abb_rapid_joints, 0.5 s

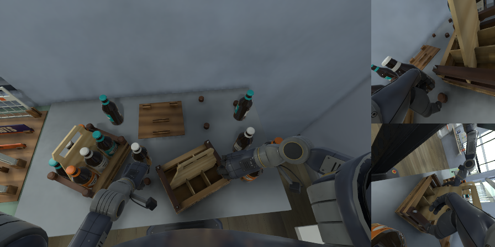R joints 96 70 -135 119 88 -40 -106, 268 -179 147, 40 11 -91, -36 93 -5, 30, tips 15 24 125, 24 69 125, 6 69 125, -10 40 66, -22 39 60. L joints -23 -39 3 112 1 -35 2, 277 133 58, 3 -1 -100, -95 32 -3, 23, tips 15 -21 124, 15 -73 125, 6 -44 74, -10 -41 66, -21 -39 60. Torso joints 749. Base. Head -6 60. Camera 97 -8 773, 49 -5 -87, -10 -99 0
T_ROB_R: MoveAbsJ [96.1,69.7,-134.6,118.7,88.2,-40.1,-105.7], vmax, fine, tool0;
T_ROB_R: g_MoveTo 29.8;
T_ROB_R: Set_thumb [15.0,24.4,124.6];
T_ROB_R: Set_index [23.6,69.3,125.2];
T_ROB_R: Set_middle [6.0,69.1,125.1];
T_ROB_R: Set_ring [-9.6,40.4,66.4];
T_ROB_R: Set_little [-21.6,39.0,59.9];
T_ROB_L: MoveAbsJ [-22.6,-38.7,2.7,112.1,0.5,-34.5,1.9], vmax, fine, tool0;
T_ROB_L: g_MoveTo 22.7;
T_ROB_L: Set_thumb [15.0,-20.7,124.4];
T_ROB_L: Set_index [15.2,-73.1,125.5];
T_ROB_L: Set_middle [6.1,-43.8,74.4];
T_ROB_L: Set_ring [-9.6,-40.5,66.1];
T_ROB_L: Set_little [-21.2,-39.1,59.7];
Set_torso [748.7];
Set_base [0.0,0.0,0.0];
Set_head [-5.7,60.1];

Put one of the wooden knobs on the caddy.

T_ROB_R: g_MoveTo 30.0;
T_ROB_R: Set_thumb [15.2,24.5,124.7];
T_ROB_R: Set_index [23.6,68.8,125.2];
T_ROB_R: Set_middle [5.9,69.1,125.0];
T_ROB_R: Set_ring [-9.7,40.5,65.6];
T_ROB_R: Set_little [-21.3,39.1,59.5];
T_ROB_L: MoveAbsJ [-22.2,-38.1,2.2,109.3,0.1,-32.3,2.1], vmax, fine, tool0;
T_ROB_L: g_MoveTo 23.0;
T_ROB_L: Set_thumb [15.1,-20.6,124.5];
T_ROB_L: Set_index [15.3,-73.1,125.5];
T_ROB_L: Set_middle [6.0,-43.3,74.2];
T_ROB_L: Set_ring [-10.1,-40.5,66.2];
T_ROB_L: Set_little [-21.0,-39.1,60.0];
Set_base [0.1,0.0,0.0];
Set_head [-5.8,60.1];
